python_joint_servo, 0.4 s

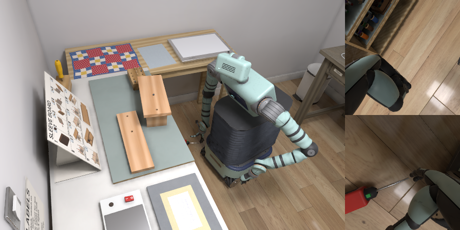R joints 18 21 -52 43 -21 -22 -75, 206 -291 101, 69 -18 -70, -68 18 -71, 81, tips 13 -31 88, 17 110 90, 3 111 91. L joints -12 49 -17 117 32 -46 25, 264 319 339, -28 12 -95, -88 38 30, 0, tips 18 -37 68, 15 -39 104, 5 -37 62. Torso joints 5. Base. Camera 1230 825 1867, -40 -58 -70, -85 53 5
right.servo_j([0.306, 0.371, -0.913, 0.748, -0.358, -0.377, -1.310])
right.gripper.move(0.081)
right.move_thumb(0.013, -0.031, 0.088)
right.move_index(0.017, 0.110, 0.090)
right.move_middle(0.003, 0.111, 0.091)
left.servo_j([-0.204, 0.862, -0.300, 2.049, 0.561, -0.811, 0.438])
left.gripper.move(0.000)
left.move_thumb(0.018, -0.037, 0.068)
left.move_index(0.015, -0.039, 0.104)
left.move_middle(0.005, -0.037, 0.062)
torso.move(0.005)
base.move(0.000, 0.000, 0.000)

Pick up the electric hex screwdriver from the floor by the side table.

right.servo_j([0.332, 0.357, -0.969, 0.700, -0.406, -0.351, -1.357])
right.move_index(0.018, 0.110, 0.089)
left.move_index(0.014, -0.040, 0.104)
